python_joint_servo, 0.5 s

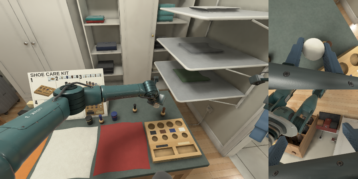R joints 82 63 -66 105 -58 115 -160, 341 -276 1163, -45 23 -86, 42 -79 -44, 110. L joints 72 13 -89 69 -130 54 -135, 630 -10 960, 54 -22 -81, -38 -92 0, 37. Torso joints 497. Base. Head 12 38. Camera 114 18 1437, 77 16 -62, 21 -98 0
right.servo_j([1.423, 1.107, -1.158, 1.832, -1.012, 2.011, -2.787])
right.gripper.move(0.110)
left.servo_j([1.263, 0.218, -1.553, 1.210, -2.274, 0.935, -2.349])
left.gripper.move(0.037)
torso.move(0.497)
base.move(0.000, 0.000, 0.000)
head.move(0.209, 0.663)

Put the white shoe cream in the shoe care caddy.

right.servo_j([1.421, 1.108, -1.159, 1.833, -1.014, 2.009, -2.789])
left.servo_j([1.231, 0.012, -1.561, 1.138, -2.293, 0.927, -2.403])
left.gripper.move(0.031)
